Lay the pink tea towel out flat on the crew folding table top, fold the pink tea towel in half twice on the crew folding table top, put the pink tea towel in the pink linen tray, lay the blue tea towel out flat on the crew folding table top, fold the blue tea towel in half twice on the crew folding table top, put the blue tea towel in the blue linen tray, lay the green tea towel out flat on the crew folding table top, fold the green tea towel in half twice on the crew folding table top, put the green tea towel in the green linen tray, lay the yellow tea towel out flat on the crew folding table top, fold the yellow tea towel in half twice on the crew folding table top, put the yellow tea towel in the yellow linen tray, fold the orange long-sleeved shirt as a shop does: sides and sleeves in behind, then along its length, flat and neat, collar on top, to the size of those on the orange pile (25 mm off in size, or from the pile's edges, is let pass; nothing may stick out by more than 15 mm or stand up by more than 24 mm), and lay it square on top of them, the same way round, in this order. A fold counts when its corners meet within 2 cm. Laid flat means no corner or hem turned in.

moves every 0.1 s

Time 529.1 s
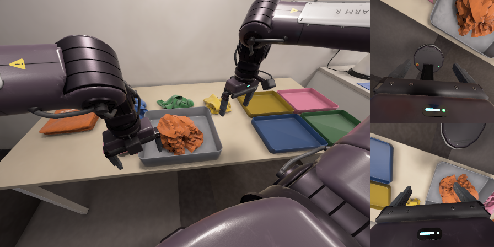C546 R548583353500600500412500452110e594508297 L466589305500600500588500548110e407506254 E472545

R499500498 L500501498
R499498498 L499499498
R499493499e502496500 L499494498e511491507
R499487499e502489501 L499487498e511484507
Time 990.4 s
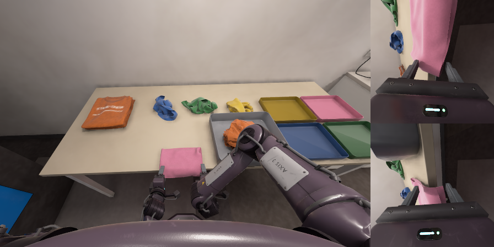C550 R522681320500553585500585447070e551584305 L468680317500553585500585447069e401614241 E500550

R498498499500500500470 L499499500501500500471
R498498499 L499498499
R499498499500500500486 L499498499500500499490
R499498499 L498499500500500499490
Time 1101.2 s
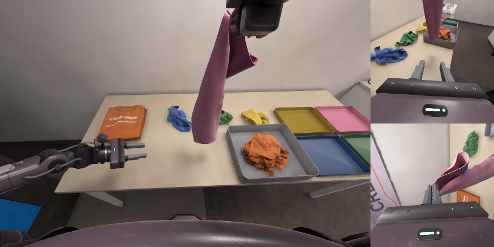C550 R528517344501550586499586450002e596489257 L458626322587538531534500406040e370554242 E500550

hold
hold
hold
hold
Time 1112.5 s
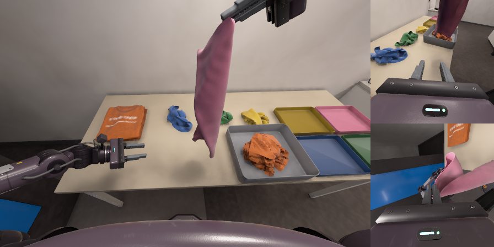C550 R519516333414550496550586502002e616518270 L457625321587538531534501406040e369554241 E500550

hold
hold
hold
hold
hold
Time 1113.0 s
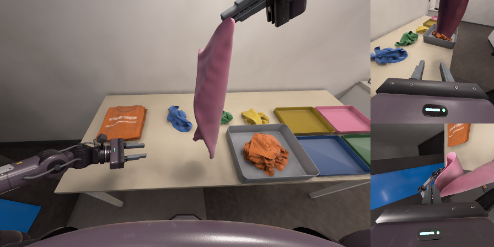C550 R519516333414550496550586502002e616518270 L457625321587538531534501406040e369554241 E500550

hold
hold
hold
hold
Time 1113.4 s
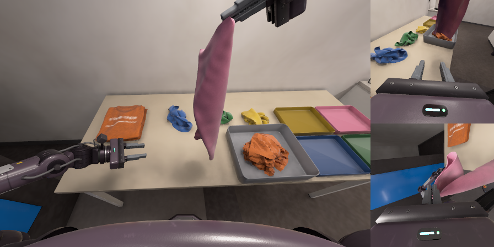C550 R519516333414550496550586502002e616518270 L457625321587538531534501406040e369554241 E500550

hold
hold
hold
L504501500
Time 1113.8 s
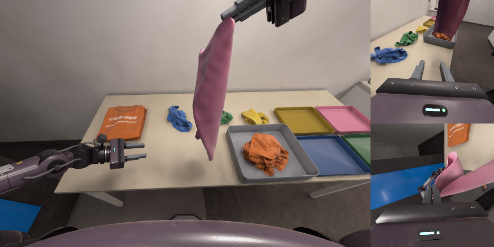C550 R519516333414550496550586502002e616518270 L457625321587538531534501406040e369554241 E500550

L508501502501501499505
L518500505501502497500
L527500509501503496500
R501501499 L532501512501503495500
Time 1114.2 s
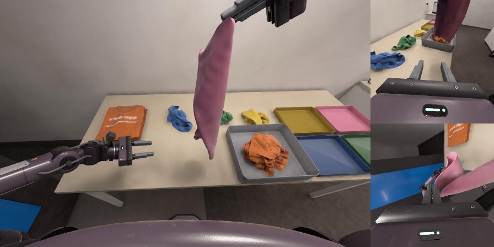C550 R519516334414550497550586502002e616518270 L466625325590533529531500405045e370560246 E500550

L534502512502503495500
L534502511502504495500
L533502510501504494503
L533501511501503494500
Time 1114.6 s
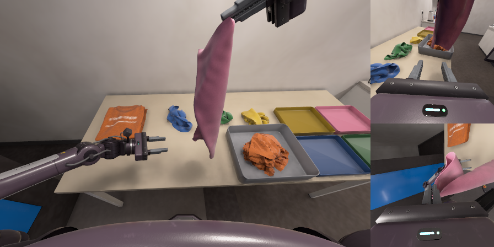C550 R519516333414550496550586502002e616518270 L481626330594525524525500403048e375573255 E500550

L534501511502503495500
L534501512502504495500
L534502512501504495504
L531503511501503495500e520517524
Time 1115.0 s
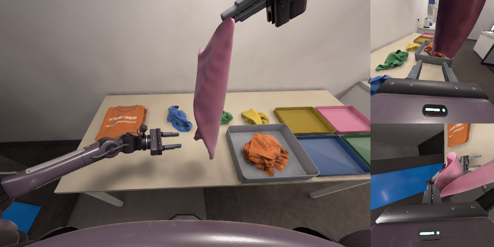C550 R519516333414550497550586502002e616518270 L496626336597517519519500402052e383584265 E500550

L528503510501503496500
L520501507501502497500
L512500503501501498500
hold
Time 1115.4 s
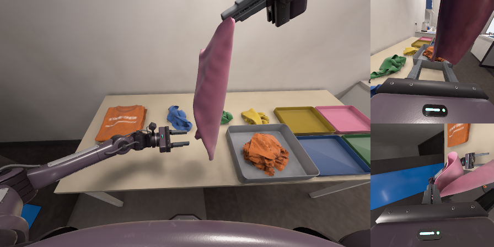C550 R519516333414550496550587502002e616518269 L504627339598512516516500401052e389588271 E500550

L500501499
hold
hold
hold
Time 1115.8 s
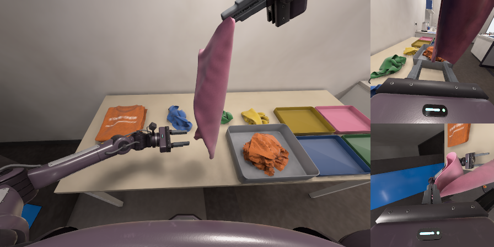C550 R519516333414550497550587502002e616518270 L504627339598512517517501401052e389588271 E500550

hold
hold
L499500499
hold
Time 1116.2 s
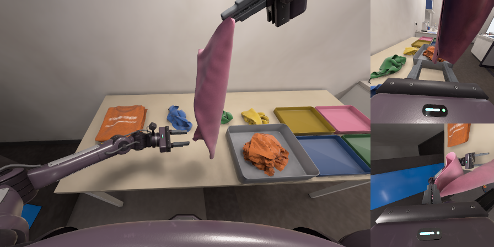C550 R519516333414550496550587502002e616518270 L503627339598512517517500401052e389588271 E500550

L499501499
hold
hold
hold
hold
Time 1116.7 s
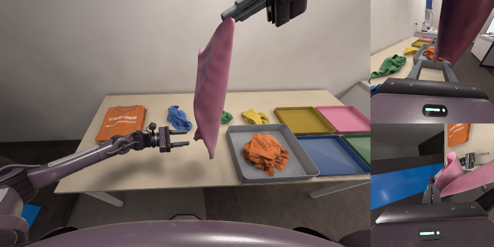C550 R519516333414550496550587502002e616518269 L503627339598512517517501401052e389588271 E500550

hold
hold
hold
hold
